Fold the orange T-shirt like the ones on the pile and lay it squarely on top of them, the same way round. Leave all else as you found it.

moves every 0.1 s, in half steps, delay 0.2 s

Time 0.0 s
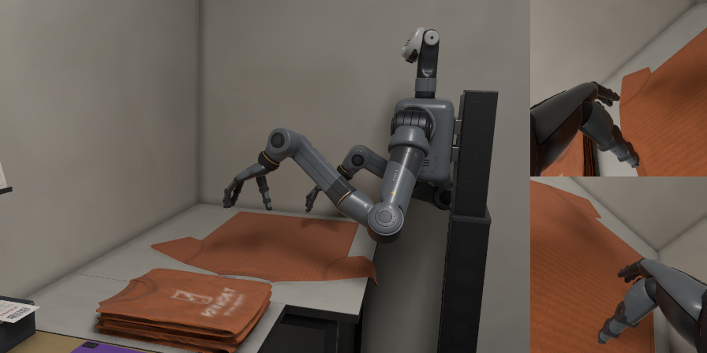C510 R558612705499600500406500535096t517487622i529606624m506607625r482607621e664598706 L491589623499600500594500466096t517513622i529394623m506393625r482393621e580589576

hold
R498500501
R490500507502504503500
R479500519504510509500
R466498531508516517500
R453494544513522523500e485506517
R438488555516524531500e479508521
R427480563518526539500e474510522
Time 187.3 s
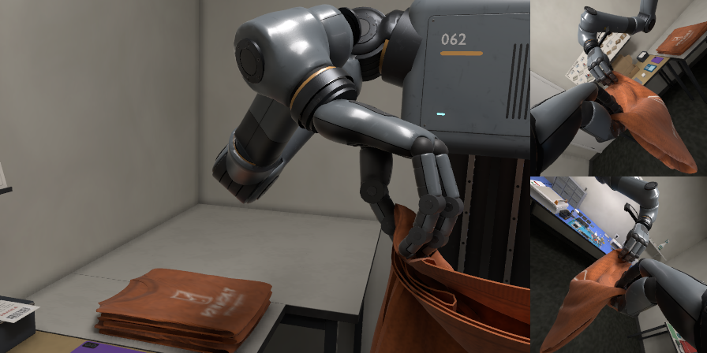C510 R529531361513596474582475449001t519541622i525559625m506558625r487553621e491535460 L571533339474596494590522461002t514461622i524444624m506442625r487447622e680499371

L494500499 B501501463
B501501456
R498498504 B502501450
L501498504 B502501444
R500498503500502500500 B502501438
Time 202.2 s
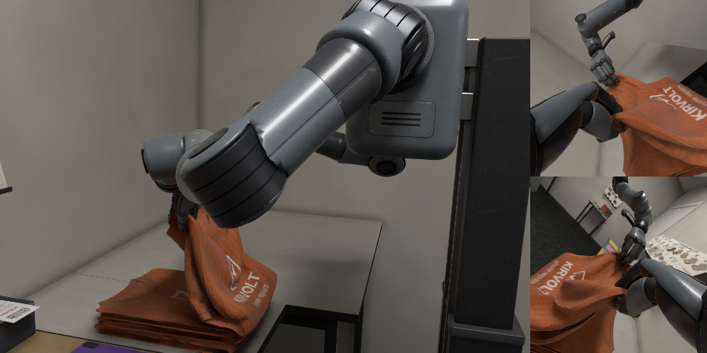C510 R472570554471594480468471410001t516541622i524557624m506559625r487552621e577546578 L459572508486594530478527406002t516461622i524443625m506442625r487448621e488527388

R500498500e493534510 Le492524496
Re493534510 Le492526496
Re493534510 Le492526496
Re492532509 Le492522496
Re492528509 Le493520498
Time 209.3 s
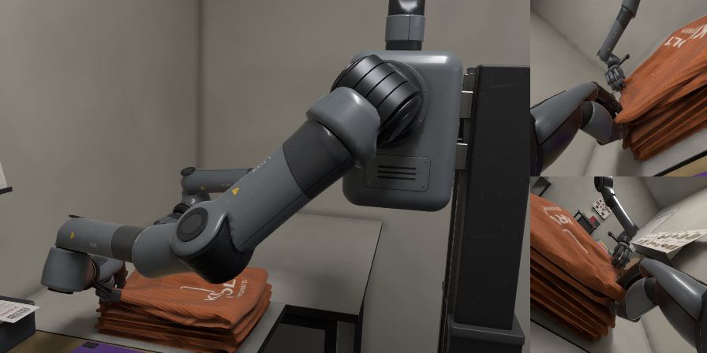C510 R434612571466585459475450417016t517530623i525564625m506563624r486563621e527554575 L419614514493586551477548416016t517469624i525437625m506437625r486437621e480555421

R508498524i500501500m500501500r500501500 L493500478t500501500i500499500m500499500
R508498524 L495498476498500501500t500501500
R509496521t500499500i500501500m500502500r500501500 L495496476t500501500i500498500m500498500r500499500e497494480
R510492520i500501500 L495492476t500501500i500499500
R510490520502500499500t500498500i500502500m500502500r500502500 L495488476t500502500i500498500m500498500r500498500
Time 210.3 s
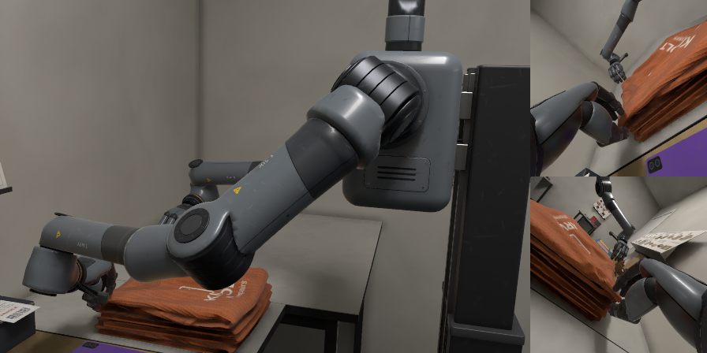C510 R439608582467586461475452416024t517527623i525567625m506567624r486567621e529552579 L416610502493587549477546414024t517473624i525433625m506433625r486433621e481553412

hold
hold
hold
hold
hold
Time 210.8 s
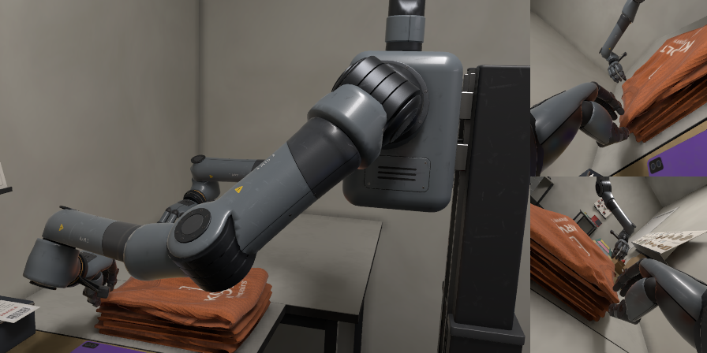C510 R440607582468586462474453416024t517527623i525567625m506567625r486567621e531553580 L417608502492587548477545414024t517474624i525433625m506432625r486433621e481552410

R500498497
hold
hold
hold
R507484502502502499500t500498500i500501500m500501500r500501500 L505484496497498500500t500501500i500499500m500499500r500499500
R514468505506502498500t500497500i500502500m500502500r500503500 L510468493493498500500t500502500i500498500m500498500r500498500
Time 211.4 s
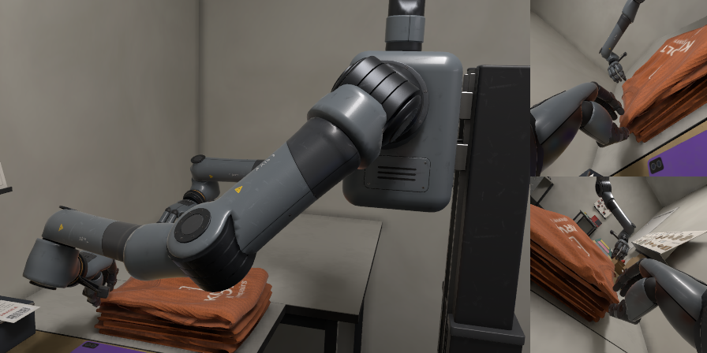C510 R440607582468586462474453416024t517527623i525567625m506567625r486567621e531553580 L417608502492587548477545414024t517474624i525433625m506432625r486433621e481552410

R520458503508502497500 L516456491490498500500t500503500r500498500
R521452501506502495500t500497500i500502500m500503500r500503500 L520452490490500500500i500498500m500498500r500498500e495472461
R523448497508500494500i500502500 L521448491490500500500t500502500i500498500m500498500r500498500e496468458
R522444496510500493500t500498500i500503500m500502500r500502500 L521444491490498500500t500502500r500498500e495466461
R525438493510502493500t500498500m500502500 L524436492489498499500t500503500i500498500m500498500r500497500
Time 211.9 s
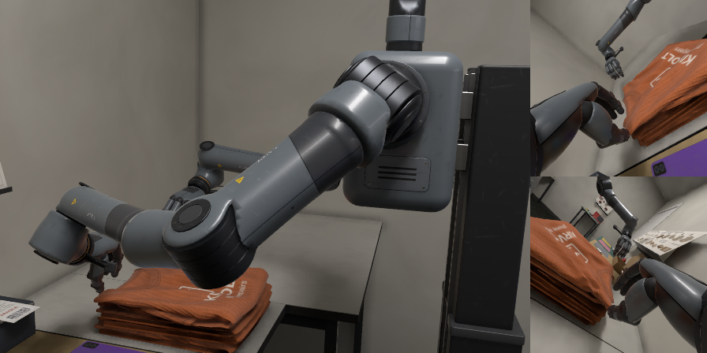C510 R445595583470590468471460413031t517523623i526570625m506571625r485571621e542556583 L421597499492591540478538410030t516476624i526430625m506430625r485430621e480546400

R528430494510502493500t500497500i500503500m500502500r500502500 L529430488487498500500
R531428491510502493500m500502500r500502500e535484526 L531426489486498498500t500503500i500497500m500497500r500497500
R531422489511502491500t500497500i500502500m500502500r500503500 L531422489486498498500i500498500m500498500
R531420489513502490500i500502500m500503500 L531418491484498499500t500503500i500497500m500497500r500497500
R529420488511502491500t500498500m500502500 L530422490484498499500
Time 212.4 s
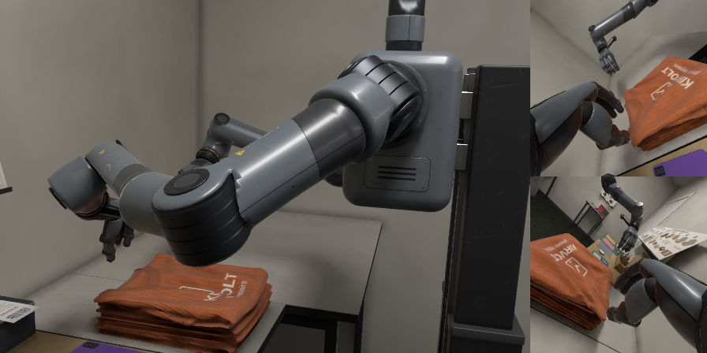C510 R453576581476595478467471410038t516520623i526574625m506574625r485574621e553553590 L429577496491595529480527406037t516480624i526427625m506426625r485426621e479535390

R520452493505500494500 L520452493489500499500
R508484497502500496500 L506484498
hold
hold
hold
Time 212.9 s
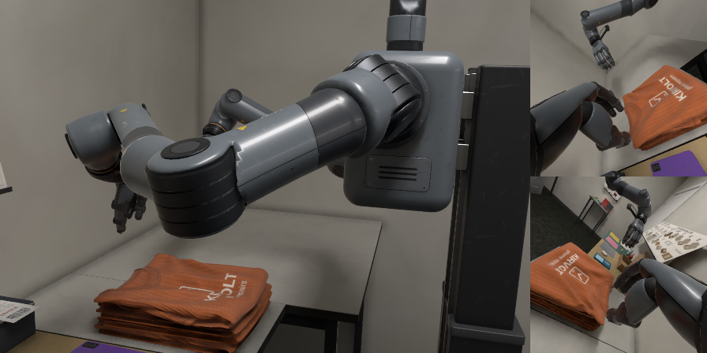C510 R458565579481597484465478409041t516518623i526576625m506576625r485576621e555549593 L433567495492597521481519404041t516482624i526425625m506424625r485424621e478528388

hold
R504498499t500497500i500503500m500503500r500504500 L507498500t501503500i500497500m500497500r500497500
R506498498r500503500 L510498497t501502500i500498500m500498500r500499500
R510498497t500494500i501506500m500506500r499506500 L515496496t500506500i501494500m500494500r500495500
R516496495500498497500t500498500i500502500m500502500r500502500 L516496495499500498500t500502500i500498500m500498500r500498500
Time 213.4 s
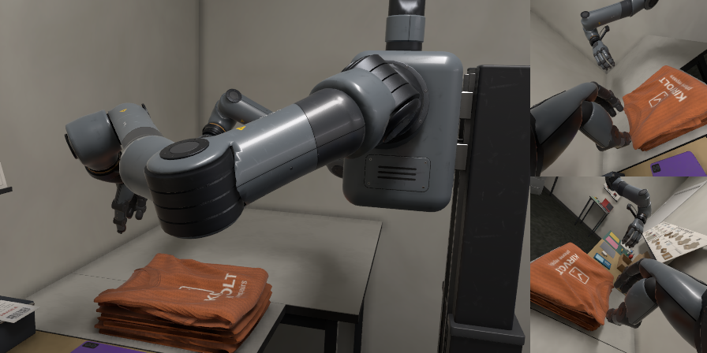C510 R458565579481597484465478409045t516516623i526578625m506578625r485578621e556550593 L434567495492597521481519404044t517484624i526423625m506422625r485422621e478528387

R522492493502498496500t500494500i501506500m500506500r499506500 L522494493496500498500t500506500i501494500m500494500r499494500
R526492491505500496500t501498500i500502500m500502500r500502500 L527492492496500498500t500502500i500498500m500498500r500498500
R530492490505500496500t501493500i501507500m500507500r499506500 L530492493496500498500t500507500i501494500m500494500r499493500e505484486
R531492491504500495500t500498500i500502500m500501500r500502500 L531492491494502499500t500502500i500498500m500498500r500498500
R533492490504498495500t500493500i501506500m500506500r499506500 L534492492493502498500t500507500i501494500m500494500r499494500
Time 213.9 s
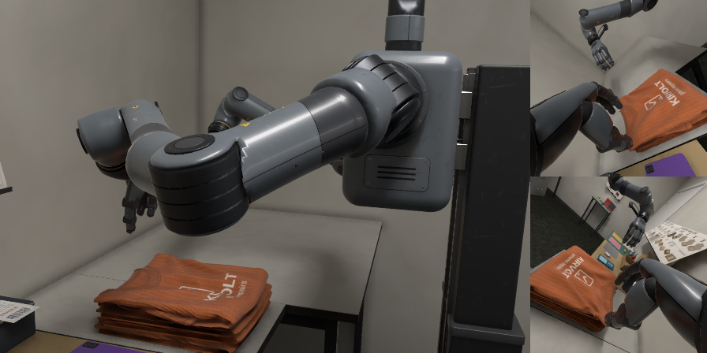C510 R465564577484598487465482408058t517510623i527584625m506584625r484584621e560549594 L440565493493598518481517403057t517490624i527417625m506416625r484416621e480526384

R534492489504498495500t500498500i500501500m500502500r500502500 L536492490495500496500t500502500i500498500m500498500r500498500
R534490489504500495500t500493500i501506500m500507500r499507500 L536492490495500496500t500507500i501493500m500493500r499493500
R534490489504500495500t500498500i500502500m500502500r500502500 L536490490493500498500t500503500i500497500m500497500r500497500
R534492489504500495500t500493500i501507500m500506500r499506500 L536490490493500498500t500508500i501493500m500493500r499493500
R533492490505500494500t500497500i500502500m500502500r500502500 L533492490494500499500t500504500i500497500m500497500r500497500
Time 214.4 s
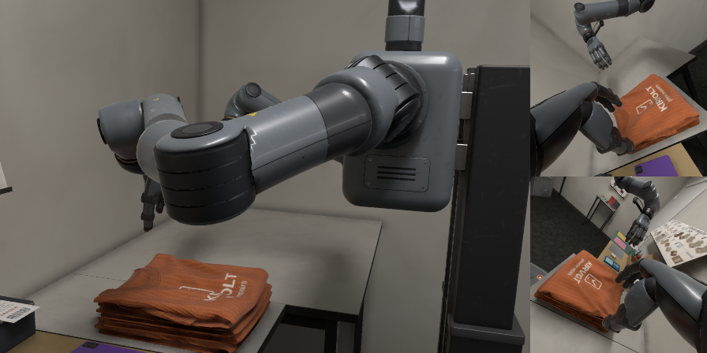C510 R474562574488599490465487407072t517503623i528591625m506591625r483592621e567548594 L450563490495599513481512402072t517497624i528409625m506409625r483409621e482522380

R528492491504498495500t500493500i501507500m500507500r499507500 L530494493496502498500t500508500i501493500m500492500r499493500
R526492491504498495500t500498500i500502500m500503500r500503500 L525494493496502498500t500503500i500496500m500496500r500496500
R522494493t500493500i501507500m500507500r499507499 L522494493496500498500t500507499i500495500m500492500r499492500
R518496494502500496500t500497500i500503500m500503500r500503499 L518496494496500498500t500503499i500496499m500496499r500496500
R514496495t500493499i501506499m500508500r499507500 L515496496t501507498i501493498m500493499r499494500
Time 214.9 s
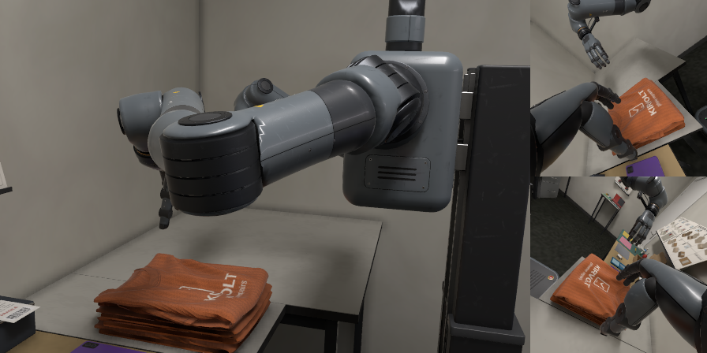C510 R482560572492600494465492407087t517495623i528599625m506598625r483598621e573547595 L458561488497600508481508402089t516506624i528400625m506400625r483400621e484520378

R509498498t500494499i500504499m500507500r499507500 L509498498499500498500r500495500
Ri501506498 Lm500496500
L500500500
hold
hold
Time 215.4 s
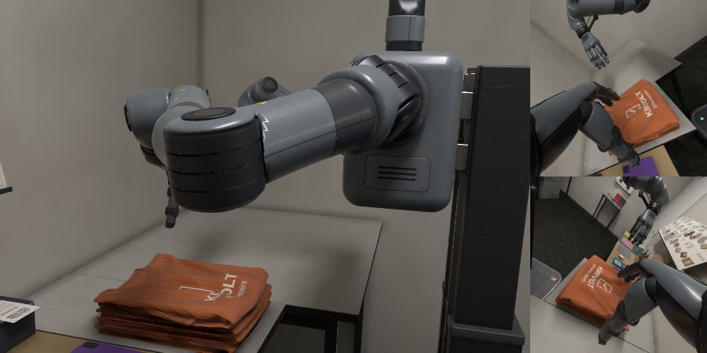C510 R484559572494600494465493407096t516487622i529606624m506607625r482607621e574547595 L460560487498600507481507402096t517513622i529394623m506393624r482393621e484519377

hold
hold
hold
hold
hold
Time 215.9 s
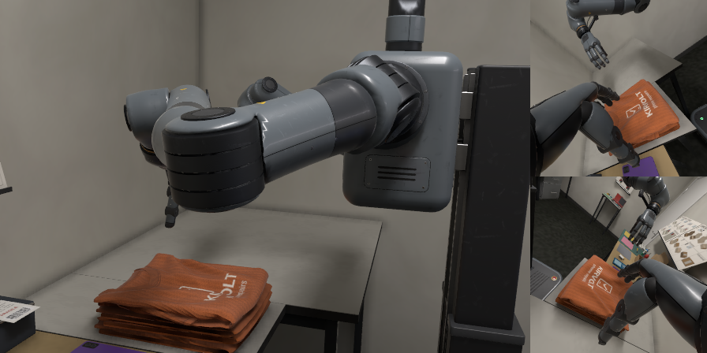C510 R484559572494600494465493407096t516487621i529606623m506607625r482607621e574547595 L460560487498600507481507402096t517513622i529394623m506393624r482393621e484519377

hold
hold
hold
hold
hold
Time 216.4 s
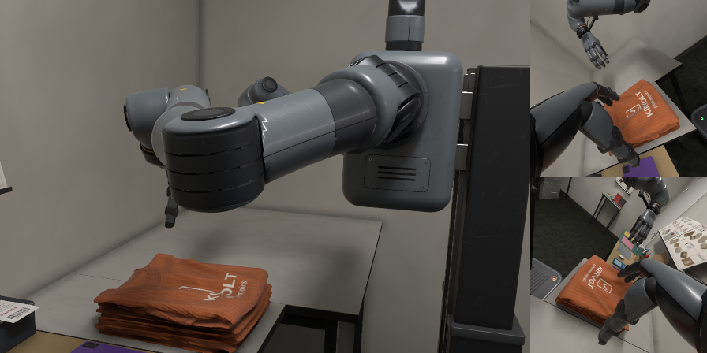C510 R484559572494600494465493407096t516487621i529606623m506607625r482607621e574547595 L460560487498600507481507402096t517513622i529394623m506393624r482393621e484519377

done
